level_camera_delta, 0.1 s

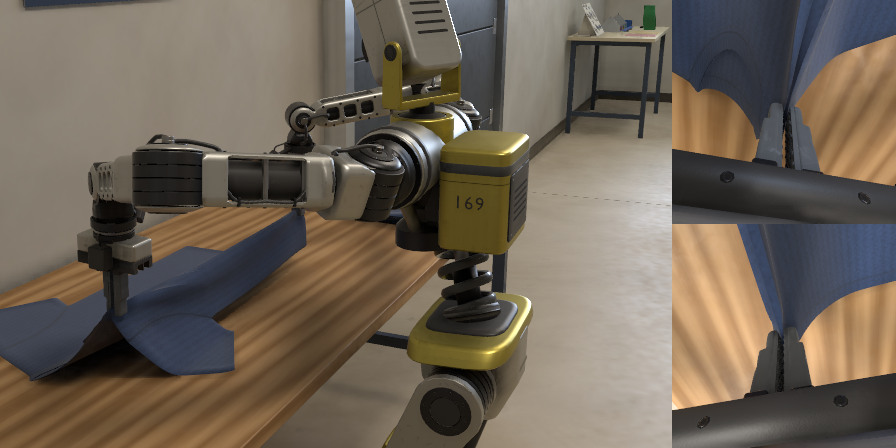R -90 522 1854, -5 100 2, -90 -5 43, 3. L -358 521 1284, -5 100 3, 90 6 -43, 5. Base. Camera 1457, 0 29 96, 100 1 0

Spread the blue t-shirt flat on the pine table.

R492486503500500501497 L492487504500500501498 B500500500
